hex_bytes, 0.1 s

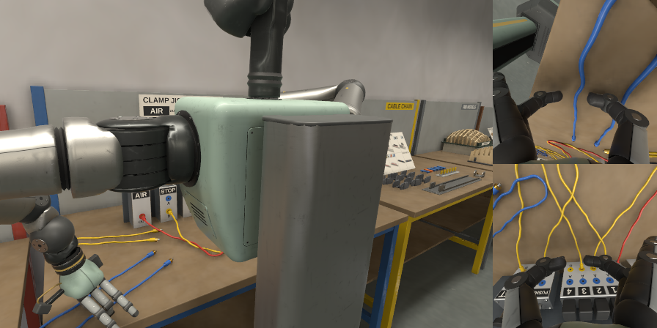R 80 348 1128, -4 100 6, -82 0 -57, 24, tips 0 -22 129, 23 101 130, 0 20 131, -23 101 131. L -327 520 569, 25 95 16, -86 14 50, 34, tips 0 27 129, 23 -102 129, 0 -25 131, -23 -103 129. Base. Camera 527, 1 25 97, 100 -4 0

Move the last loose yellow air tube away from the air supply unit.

800800800800800800CFE8008008008008008008008008008008008007E27F17927F080B820B9B800800800800800800800800800800800800800800800
